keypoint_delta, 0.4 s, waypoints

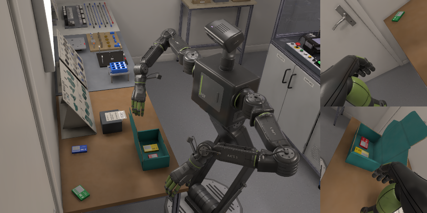R -58 1155 1515, 0 100 -1, -4 -1 -100, 73, tips 15 3 124, 21 91 125, 4 91 125, -13 91 122, -27 93 108. L 120 1125 943, 1 100 1, 92 -1 40, 72, tips 15 -3 125, 21 -90 125, 4 -90 125, -12 -91 122, -27 -93 108. Base. Camera 1278, 2 60 80, 100 -4 0

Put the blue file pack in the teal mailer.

R446494519530500507468501495t500493500i500507500m500507500r500507500l499505497 L500501500504500502495500498t500500500i500500500m500500500r500500500l500500500 B500500500
